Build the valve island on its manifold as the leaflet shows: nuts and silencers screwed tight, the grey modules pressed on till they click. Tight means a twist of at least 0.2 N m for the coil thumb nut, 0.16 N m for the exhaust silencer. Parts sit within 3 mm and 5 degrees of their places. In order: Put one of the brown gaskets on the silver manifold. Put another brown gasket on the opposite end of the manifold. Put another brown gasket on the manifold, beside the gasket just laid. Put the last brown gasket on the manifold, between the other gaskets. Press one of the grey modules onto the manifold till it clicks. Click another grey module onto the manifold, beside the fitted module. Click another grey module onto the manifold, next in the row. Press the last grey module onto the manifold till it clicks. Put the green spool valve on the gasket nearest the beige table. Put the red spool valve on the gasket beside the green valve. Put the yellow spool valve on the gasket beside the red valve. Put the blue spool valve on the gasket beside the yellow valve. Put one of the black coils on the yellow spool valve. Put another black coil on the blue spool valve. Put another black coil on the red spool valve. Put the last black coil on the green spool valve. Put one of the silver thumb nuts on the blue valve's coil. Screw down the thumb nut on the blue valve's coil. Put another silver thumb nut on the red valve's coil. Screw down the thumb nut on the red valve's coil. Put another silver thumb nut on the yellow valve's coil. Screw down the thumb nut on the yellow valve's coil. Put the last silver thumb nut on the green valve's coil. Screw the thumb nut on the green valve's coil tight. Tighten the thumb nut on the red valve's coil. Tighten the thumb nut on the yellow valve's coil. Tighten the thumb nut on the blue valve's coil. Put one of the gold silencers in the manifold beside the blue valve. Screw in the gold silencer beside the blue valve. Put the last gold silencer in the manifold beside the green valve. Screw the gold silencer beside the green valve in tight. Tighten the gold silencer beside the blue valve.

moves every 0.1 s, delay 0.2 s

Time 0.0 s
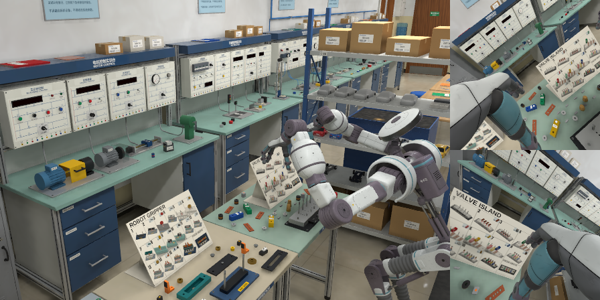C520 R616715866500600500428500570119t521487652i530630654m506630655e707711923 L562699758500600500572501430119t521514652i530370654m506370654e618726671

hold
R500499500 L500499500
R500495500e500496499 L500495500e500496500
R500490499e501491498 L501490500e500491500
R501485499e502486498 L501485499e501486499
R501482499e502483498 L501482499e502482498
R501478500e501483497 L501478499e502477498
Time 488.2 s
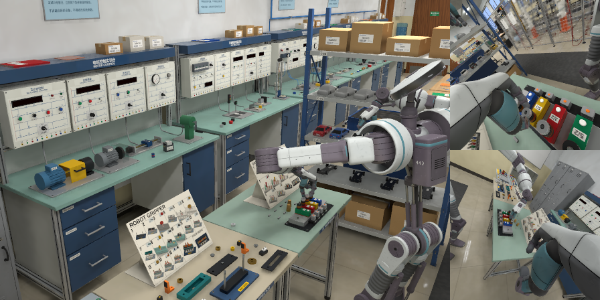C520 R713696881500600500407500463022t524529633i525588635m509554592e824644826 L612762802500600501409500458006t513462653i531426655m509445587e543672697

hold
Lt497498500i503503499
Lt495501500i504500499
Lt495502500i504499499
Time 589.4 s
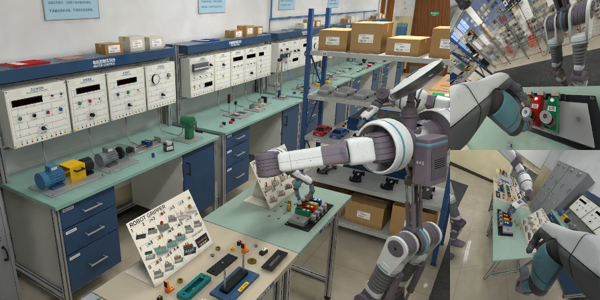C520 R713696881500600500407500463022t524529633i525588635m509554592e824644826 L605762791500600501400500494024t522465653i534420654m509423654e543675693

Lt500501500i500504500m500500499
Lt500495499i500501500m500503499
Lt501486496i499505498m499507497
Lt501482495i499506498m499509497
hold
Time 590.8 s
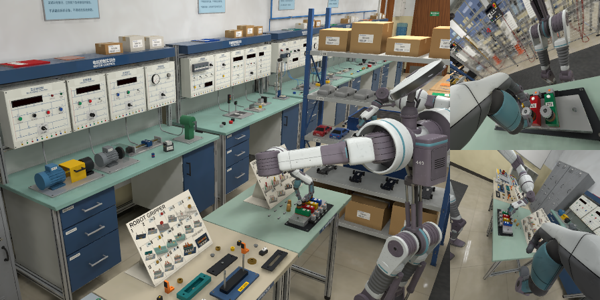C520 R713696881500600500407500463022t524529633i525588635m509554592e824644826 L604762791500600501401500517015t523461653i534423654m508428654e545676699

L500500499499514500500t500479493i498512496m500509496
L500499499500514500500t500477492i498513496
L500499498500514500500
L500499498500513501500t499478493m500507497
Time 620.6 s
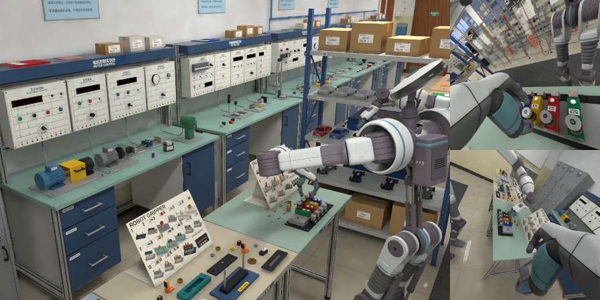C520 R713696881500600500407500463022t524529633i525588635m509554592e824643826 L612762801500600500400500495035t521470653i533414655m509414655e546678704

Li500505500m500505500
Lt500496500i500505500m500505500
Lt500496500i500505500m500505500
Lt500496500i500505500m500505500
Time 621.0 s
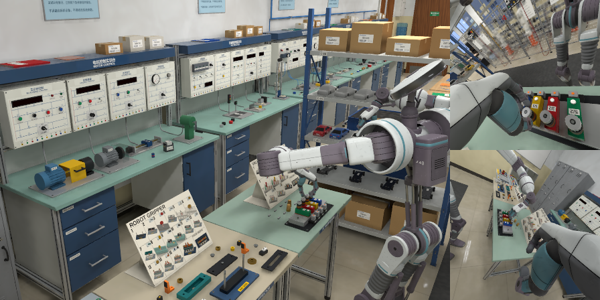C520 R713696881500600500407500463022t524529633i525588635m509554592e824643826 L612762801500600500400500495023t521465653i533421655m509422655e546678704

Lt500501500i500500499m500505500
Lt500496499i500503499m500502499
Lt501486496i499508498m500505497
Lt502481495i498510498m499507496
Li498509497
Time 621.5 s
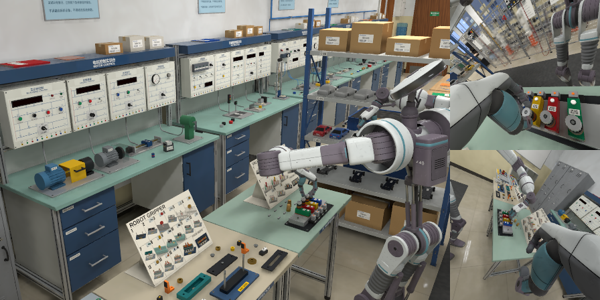C520 R713696881500600500407500463022t524529633i525588635m509554592e824643826 L612762801500600500400500495018t522463653i534424655m509426655e546678704

Li498510497m499507497
Lt501483495
L500500500500505500500
L500500500500511500500e502498511
L500500500500514500500t502482495m500508497
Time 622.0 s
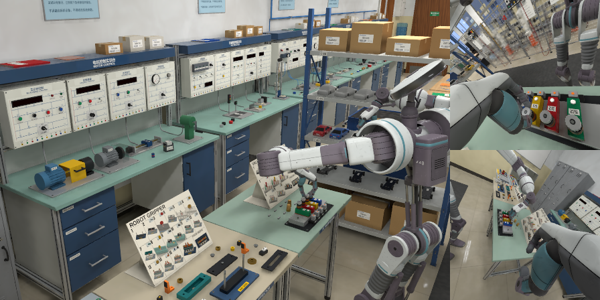C520 R713696881500600500407500463022t524529633i525588635m509554592e824643826 L612762801500600500400500495016t522462653i534424655m508427654e547678705

L500500500500514500500t501479494i498512496
L500500500500514501500t501477492i498514495m500509496
L500500500500514501500t500476492
L500500500500514500500i498515495
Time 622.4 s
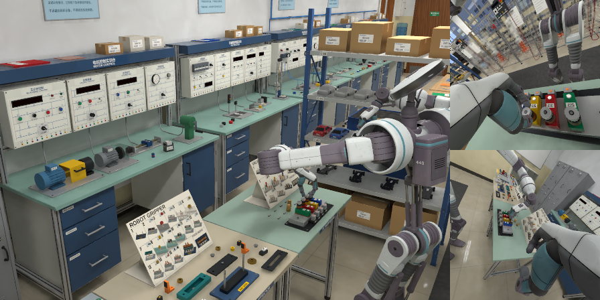C520 R713696881500600500407500463022t524529633i525588635m509554592e824643826 L612762801501600501401501512015t523462653i534424655m508428654e547678709

L500500499500514500500
L500500499500514501500e504497515
L500500499499514501500
L499500499499514500500
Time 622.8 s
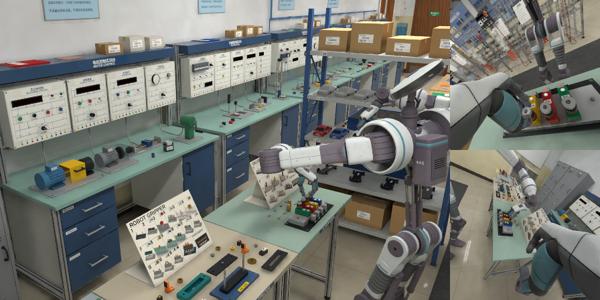C520 R713696881500600500407500463022t524529633i525588635m509554592e824643826 L612762802501600501405500531013t523460653i534424655m508429653e549679714

L499500499500514500500
L499500498500510501500t498477492m500505498
L499500498500507501500
L499500498500506500500
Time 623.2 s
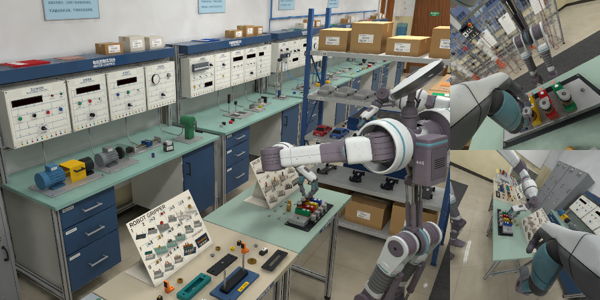C520 R714696882500600500407500463022t524529633i525588635m509554592e824644826 L612762802501600501413500549013t524460653i535423655m508430653e551678720

L499500498500506500500i497517494
L499500498500505500500
L499500498500505501500
L500500499500500500500t496478492m501504498
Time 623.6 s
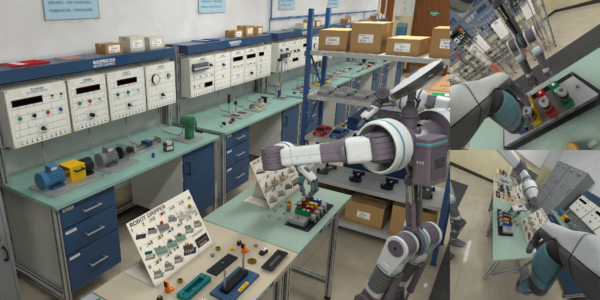C520 R713696881500600500407500463022t524529633i525588635m509554592e824644826 L612762802500600501417500556013t525460653i535423655m508431653e552679722

hold
hold
hold
Lt495477492m500503498
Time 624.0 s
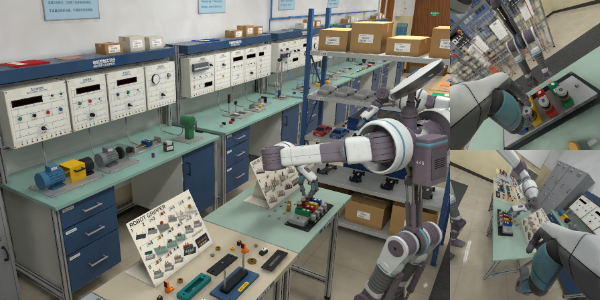C520 R713696881500600500407500463022t524529633i525588635m509554592e824644826 L612762802501600501418500557013t525460653i535423655m509431653e552679722

L500500500500500500500
hold
hold
Lt494478492m500503499
hold
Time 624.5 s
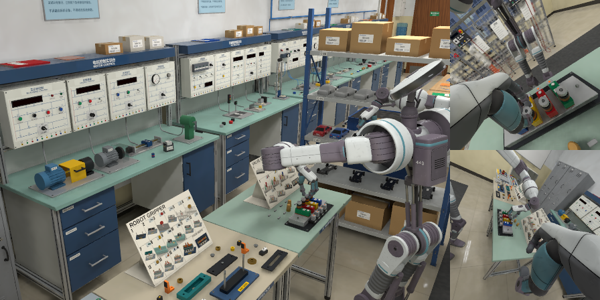C520 R713696881500600500407500463022t524529633i525588635m509554592e824644826 L612762802501600501418500557013t524460653i535423655m509430653e552679722

Lt497489497i498509498m500502500
Lt504501500i500501500m500500499
Li500499500m500499500
Lt506502501m500498500
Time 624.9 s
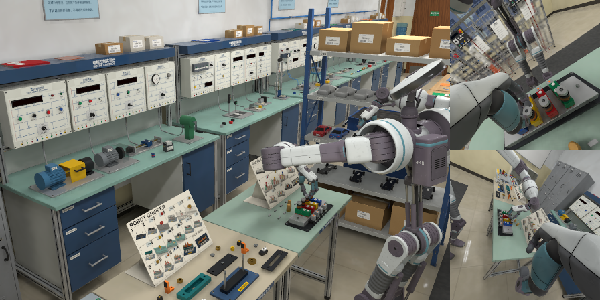C520 R713696881500600500407500463022t524529633i525588635m509554592e824644826 L612762802501600501418500557012t517459652i535422656m508431653e552679722

Lt503501500i500499499m500498500
Lt502501500m500497500
Lt501504500i499495500m500493501
Lt500509500i499492500m501485501
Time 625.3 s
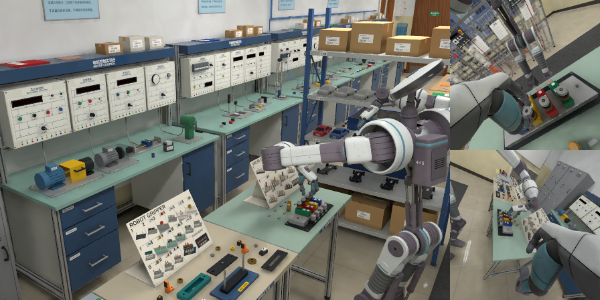C520 R713696881500600500407500463022t524529633i525588635m509554592e824644826 L612762802501600501418500557017t523463653i535420655m508429653e553679722

Lt498509500i499493500m501482501
Lt498505500m500490501
Lt498501500i499500500m500498501
Lt499499500
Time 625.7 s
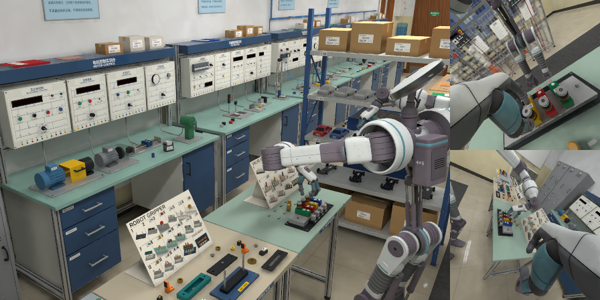C520 R713696881500600500407500463022t524529633i525588635m509554592e824644826 L612762802501600501418500557038t523471653i534413655m509412654e552679722

L500495500t499500500i500500499m500501500
L500488500i500499500
L501484502500496500500i500499500
L504488505500490500500m500499500
L505494507500485500500
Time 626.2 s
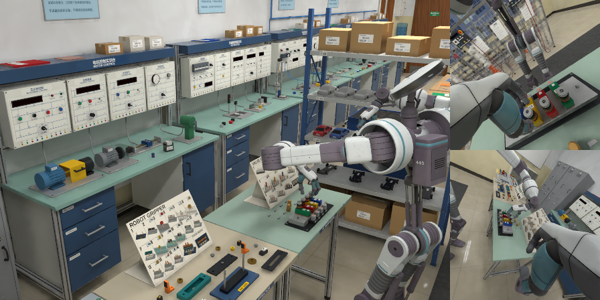C520 R713695881500600500407500463022t524529633i525588635m509554592e824644826 L612758802501600501418500557038t521471653i534412655m509413655e552677722

L506498509500483500500e497499494
L506499510500482500500
L507500510500482500500
L507500509500482500500
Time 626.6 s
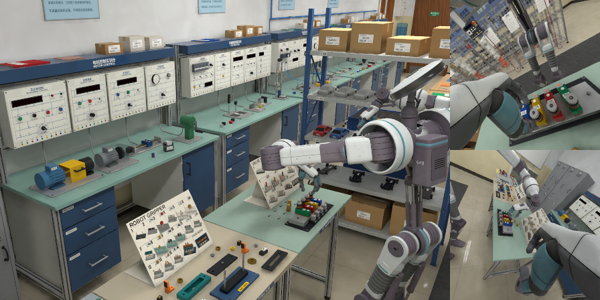C520 R713696881500600500407500463022t524529633i525588635m509554592e824644826 L614756805500600501409500541039t521471653i534412655m509412655e551677720

L506500509500483499500
L505500508500484499500
L505501507501486500500e497498494
L505500506501488500500
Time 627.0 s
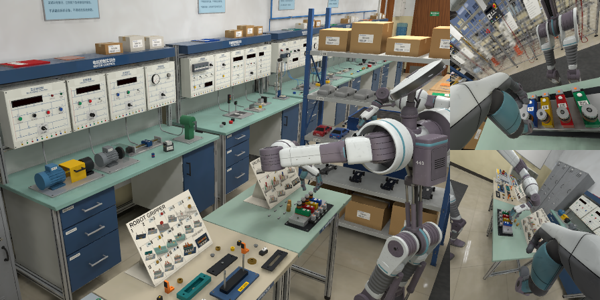C520 R713696881500600500407500463022t524529633i525588635m509554592e824644826 L617756809500600500401500516039t521471653i534412655m509412655e550678717

L504499505501490500500
L503500504500493499500
L501500502
L500500500500499500500
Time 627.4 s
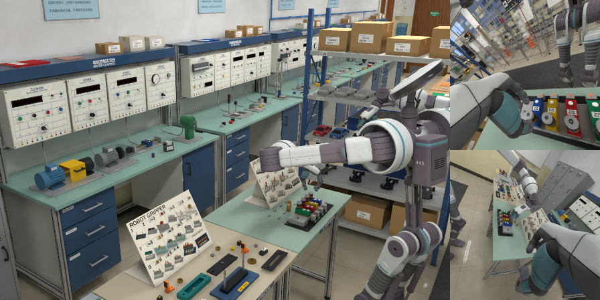C520 R713696881500600500407500463022t524529633i525588635m509554592e824644826 L619756811500600500400500498039t521471653i534412655m509412655e549677716

hold
hold
L500505501
L500509501501499500500
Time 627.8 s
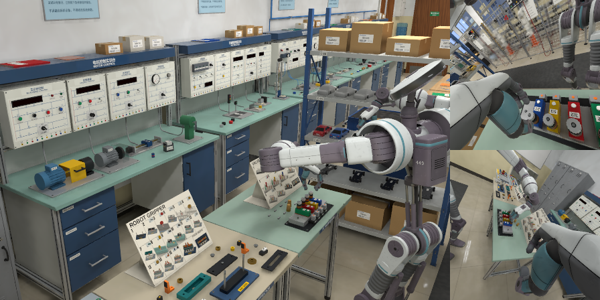C520 R713696881500600500407500463022t524529633i525588635m509554592e824644826 L619756812500600500400500495039t521471653i534412655m509412655e549677715

L500512501
L499511500
L500508500
L500506500
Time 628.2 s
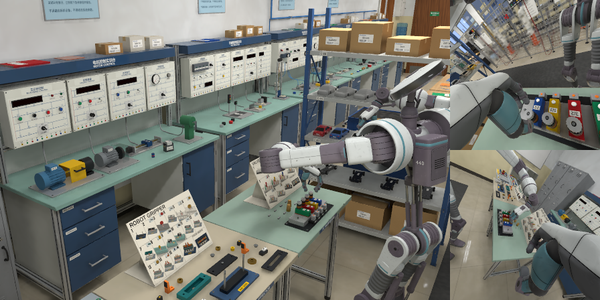C520 R713696881500600500407500463022t524529633i525588635m509554592e824644826 L619759812500600501400500494039t521471653i534412655m509412655e550679715

hold
hold
hold
Lt500497500i500504500m500504500
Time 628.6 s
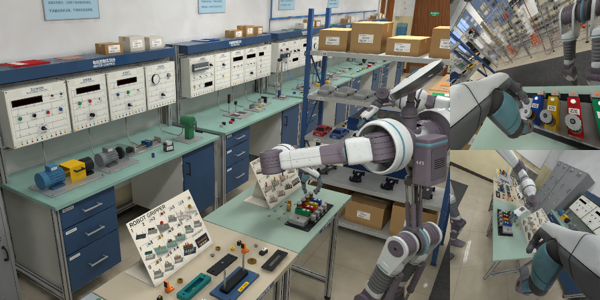C520 R713696881500600500407500463022t524529633i525588635m509554592e824644826 L619762812500600501400500494039t521471653i534412655m509412655e550681715

Lt500495500i500506500m500505500
Li500506500m500505500
Lt500496500i500506500m500505500
Lt500496500i500506500m500505500
Li500506500m500505500
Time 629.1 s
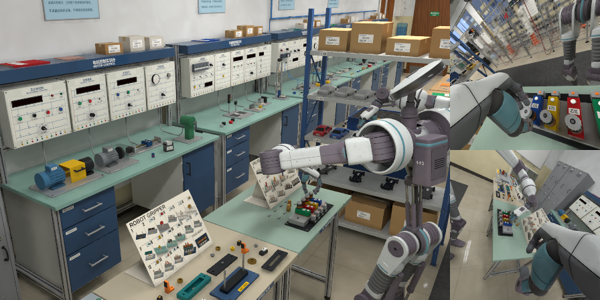C520 R713696881500600500407500463022t524529633i525588635m509554592e824644826 L619762812500600501400500494029t521467653i534418655m509417655e550681715

Lt500496500i500503500m500505500
Lt500496500i500501499m500505500
Lt500501500m500505500
Lt500501500m500505500
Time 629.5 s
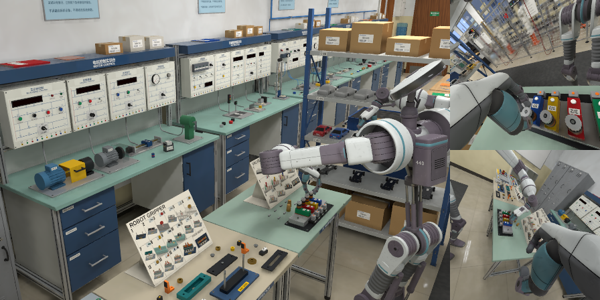C520 R713696881500600500407500463022t524529633i525588635m509554592e824644826 L619762812500600501400500494020t522463653i534422655m509424655e550681715

Lt500495499i499503499m500502499
Lt501485496i499508498m500506497
Lt502477493i498512497m499509495
Lt502482495i499510498m499508496
Lt502484495i498509497
L500500500500503500500m500507497
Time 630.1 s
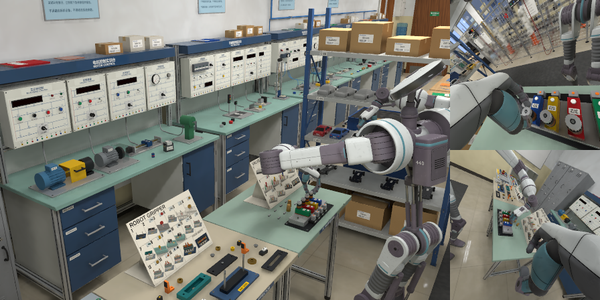C520 R713696881500600500407500463022t524529633i525588635m509554592e824644826 L619762812500600501400500494015t521461653i534423655m508427654e550681715

L501500499500508500500m500506497
L501500500499512500500e505498513
L500500500499514500500t502483495i499510497
L500500500500514501500t502480494i499511496m500507497
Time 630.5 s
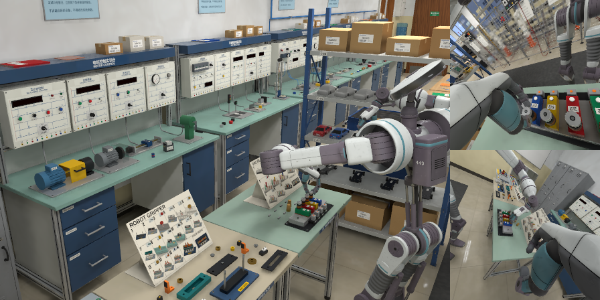C520 R713696881500600500407500463022t524529633i525588635m509554592e824644826 L619762812500600501400500504015t522461653i533423654m508428653e551681718

L501500499500514501500t500483495i499511497m500505498
L500499499500514500500t501481494i498512496m500506498
L500499499500514500500t501478493i498513496
L500500499500514500500t501478493i497514496m500507497e506497515
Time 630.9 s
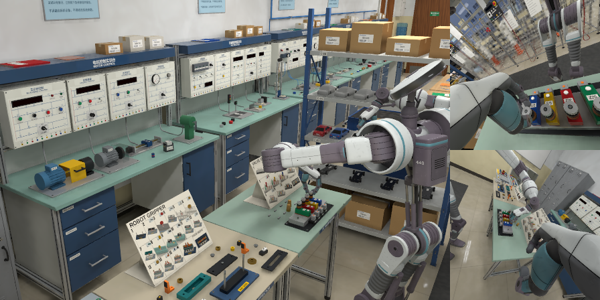C520 R713696881500600500407500463022t524529633i525588635m509554592e824644826 L619762812500600501402500521014t522461653i534423654m509429653e553681722

L500500499499514501500m500506497
L500499499499514501500t499478492
L500500498500515500500t498479493i498516495
L500500498500513500500
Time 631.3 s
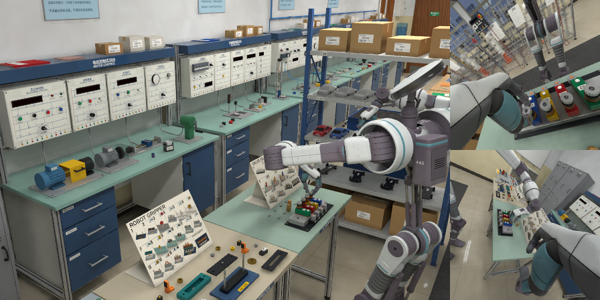C520 R713696881500600500407500463022t524529633i525588635m509554592e824643826 L619762813500600500409500542013t525460653i534422655m508431653e556680729

L500500498500509501500
L500500498500506501500t496478492m500504498
L500500498500505500500
L499500498499505500500
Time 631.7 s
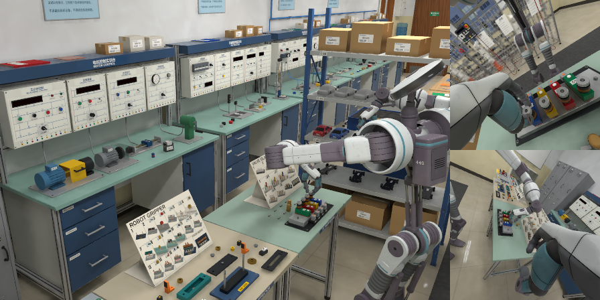C520 R713696881500600500407500463022t524529633i525588635m509554592e824643826 L619762813500600501416500554013t525460653i535422655m508431653e558680732

L500500498499505500500t495478493m500503499
L500500498500506501500
L500499498500506501500
L499500498500505500500t494479492
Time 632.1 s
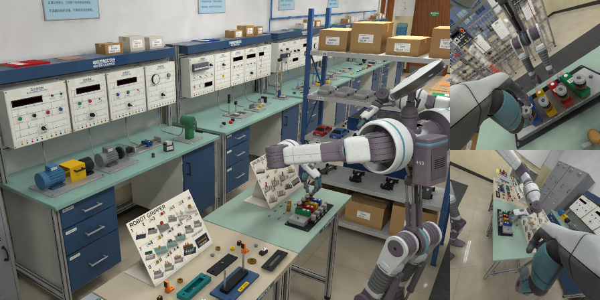C520 R713696882500600500407500463022t524529633i525588635m509554592e824643826 L619762813500600500419500559013t525460653i535422655m508431653e559681733

L499500498500505500500
L499500497500505500500
L499500497500505501500e501495505
L499500497500504501500
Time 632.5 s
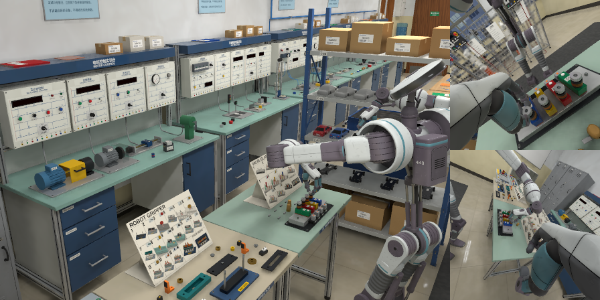C520 R714696882500600500407500463022t524529633i525588635m509554592e824643826 L620762813500600501423500564011t518458652i535422655m508432653e560681735

L499499498500503500500t503480494i497517494m501500500
hold
hold
L498500497
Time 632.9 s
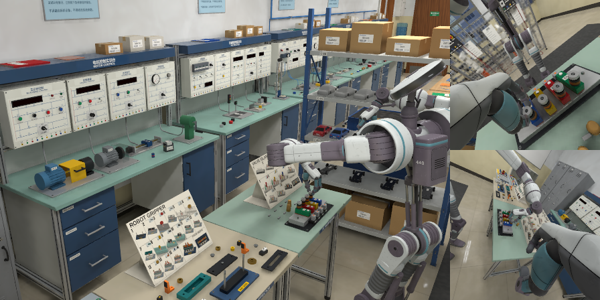C520 R713696882500600500407500463022t524529633i525588635m509554592e824644826 L620762813500600501426500567011t518458652i535422655m509432653e560680737

Lt504480493
hold
L498500497500503501500
L498500497500509501500
L498500497499513500500
L498500497499514500500
L498500497500513501500t503479493i496519493m500498501
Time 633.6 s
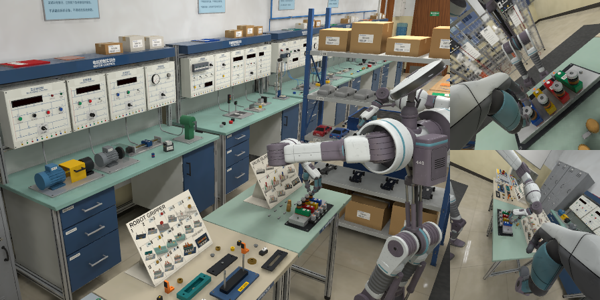C520 R714696882500600500407500463022t524529633i525588635m509554592e824644826 L620762813500600501431499573011t520459652i535421655m509433653e561679739

L497500497500510501500
L497500497500506501500
L497500497500505500500
L497500497500505500500
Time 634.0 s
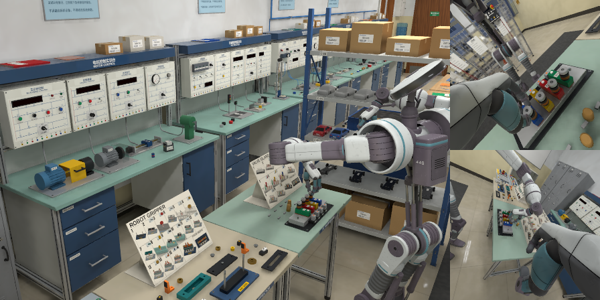C520 R714696882500600500407500463022t524529633i525588635m509554592e824643826 L620762813500600501442500582011t520459653i534421655m508433653e563679741

L498500498500505501500
L498500498500504501500
hold
hold
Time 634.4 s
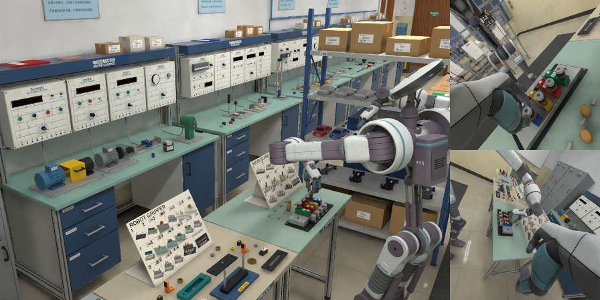C520 R713696882500600500407500463022t524529633i525588635m509554592e824644826 L620762813500600501449499586012t520459653i534422655m508430654e564679742

Lt504479493
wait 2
L500500499500500500500
hold
L499500499
hold
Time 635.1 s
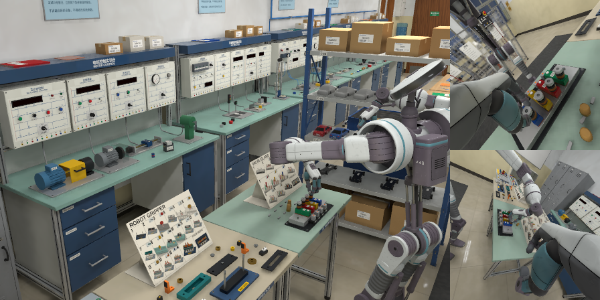C520 R713696881500600500407500463022t524529633i525588635m509554592e824644826 L620762813501600501449500586012t520459653i534422655m508431654e564679743

L500500500
hold
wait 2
Lt505479493i497519493
hold
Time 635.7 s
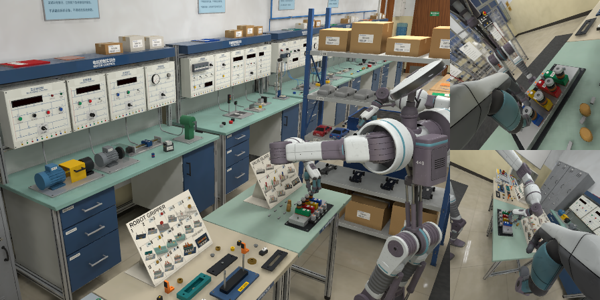C520 R713696881500600500407500463022t524529633i525588635m509554592e824644826 L620762813500600501449500586013t521459653i534422655m508431654e564679743

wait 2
Lt504483494i497516494
Lt501493498i499506498
Lt500501500i500499500
Lm500499500
Lm500498500
Lt500501500i500499500
Lt500502500i500498500m500496500
Lt500506500i499494500m500490501
Lt501510500i499492499m500483500
Lt501507500m500485500
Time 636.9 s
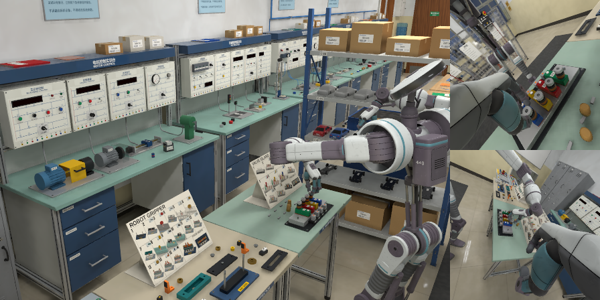C520 R713696881500600500407500463022t524529633i525588635m509554592e824644826 L620762813500600501450500586022t520463653i534417655m508425654e564679743

Li500498500m501493500
Li500501500m501500500
Lt500502500i500501500m500501500
L499497499500496500500
L498493498499490501500
